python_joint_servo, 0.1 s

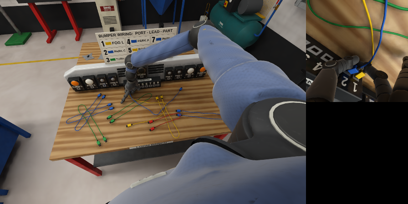R joints 79 37 -112 84 -52 -17 28, 866 -276 881, 24 -2 -97, -28 96 -9, 49, tips 0 -5 173, 15 126 155, -15 7 175. Torso joints 942. Base. Head -30 53. Camera 123 -45 1749, 52 -31 -80, -51 -86 0
arm.servo_j([1.380, 0.646, -1.954, 1.461, -0.900, -0.294, 0.491])
arm.gripper.move(0.049)
arm.move_thumb(0.000, -0.005, 0.173)
arm.move_index(0.015, 0.126, 0.155)
arm.move_middle(-0.015, 0.007, 0.175)
torso.move(0.942)
base.move(0.000, 0.000, 0.000)
head.move(-0.532, 0.918)

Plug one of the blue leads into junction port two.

arm.servo_j([1.379, 0.652, -1.952, 1.483, -0.905, -0.308, 0.504])
arm.gripper.move(0.048)
arm.move_thumb(0.000, -0.006, 0.173)
arm.move_middle(-0.015, 0.004, 0.174)
